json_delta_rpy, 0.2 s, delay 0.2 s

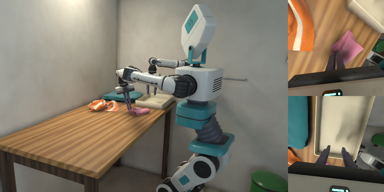R 517 -231 908, 0 0 -100, -98 -22 0, 49. L 534 36 841, -21 -13 -97, -67 -71 24, 6. Base. Camera -400 1242 1290, 54 -81 -23, -82 -56 4

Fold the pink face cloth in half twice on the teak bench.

{"left": {"position": {"x": 0.6, "y": 2.8, "z": 0.0}, "rotation": {"roll": 0.6, "pitch": -0.8, "yaw": -5.3}, "grip": 0.06}}
